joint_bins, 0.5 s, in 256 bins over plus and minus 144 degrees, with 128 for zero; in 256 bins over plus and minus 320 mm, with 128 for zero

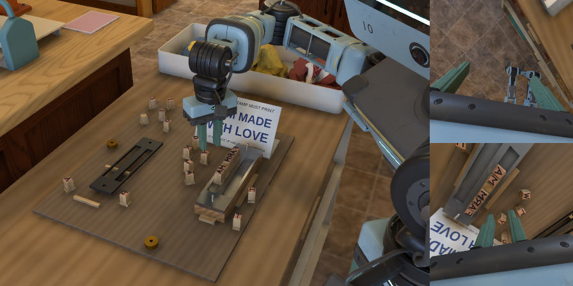R joints 131 74 -91 123 -86 93 -55, 429 -351 100, 0 0 -100, 97 25 0, 25. L joints 161 59 -86 108 121 -115 57, 414 307 329, 0 0 -100, 0 -100 0, 110. Torso joints 279. Base. Camera 630 496 737, -20 -78 -59, -97 23 2

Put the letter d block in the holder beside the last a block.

127 134 128 122 127 128 72 58 128 128 128 128 128 128 128 255 128 128 128 128
